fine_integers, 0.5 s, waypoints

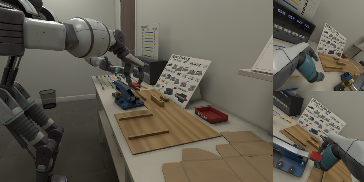R 653 -257 151, 0 1 -100, 95 30 1, 15, tips 21 33 153, 23 83 154, 9 55 79. L 626 165 83, 15 -88 -45, -98 -17 0, 34, tips 21 -20 153, 21 -95 154, 9 -55 93. Camera 534 -1143 385, 14 95 -30, 99 -14 0
65264,-25681,15144,-18574,-25265,-192,1547,2110,3329,15288,2282,8293,15435,893,5539,7892,62638,16535,8319,16965,-14209,10486,3431,2115,-2026,15328,2137,-9536,15448,863,-5458,9308

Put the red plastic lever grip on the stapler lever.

65272,-25683,14757,-18576,-25264,-194,110,2257,4141,15153,2395,7475,15265,897,5463,7943,62636,16531,8323,16969,-14242,10495,3453,2122,-2002,15328,2079,-9583,15445,844,-5393,9316
